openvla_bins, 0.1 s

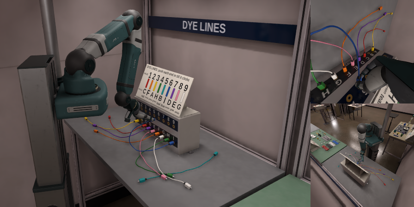R -22 84 1519, 86 41 30, -36 8 93, 1, tips 16 36 124, 17 60 125, 6 45 62. Base. Camera 737, -1 -94 -34

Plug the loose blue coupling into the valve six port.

129 128 128 118 123 127 0 128 128 128 128 128 128 128 128 128 128 128 128
